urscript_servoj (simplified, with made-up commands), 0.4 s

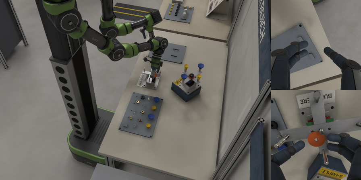R joints -54 32 48 -23 -112 -38, 409 163 100, 0 0 -100, 1 100 0, 45, tips 0 -32 130, 12 31 130, -12 30 131. L joints 46 -9 104 -40 -105 -81, 246 489 120, 0 0 -100, -89 46 0, 36, tips 0 27 145, 12 -26 147, -12 -26 146. Torso joints 841. Base. Camera 709 -1020 1374, -22 61 -76, 94 35 1
right: servoj([-0.9432, 0.5550, 0.8304, -0.4098, -1.9517, -0.6587])
right: rq_move(164)
right: set_thumb([0.000, -0.032, 0.130])
right: set_index([0.012, 0.031, 0.130])
right: set_middle([-0.012, 0.030, 0.131])
left: servoj([0.7964, -0.1514, 1.8232, -0.6960, -1.8330, -1.4090])
left: rq_move(182)
left: set_thumb([0.000, 0.027, 0.145])
left: set_index([0.012, -0.026, 0.147])
left: set_middle([-0.012, -0.026, 0.146])
set_torso([0.841])
set_base([0.000, 0.000, 0.0000])

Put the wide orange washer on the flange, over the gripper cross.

right: servoj([-0.9441, 0.5619, 0.7997, -0.4048, -1.9293, -0.6480])
right: set_thumb([0.000, -0.032, 0.129])
right: set_middle([-0.012, 0.031, 0.131])
left: rq_move(183)
set_base([0.000, 0.000, 0.0002])
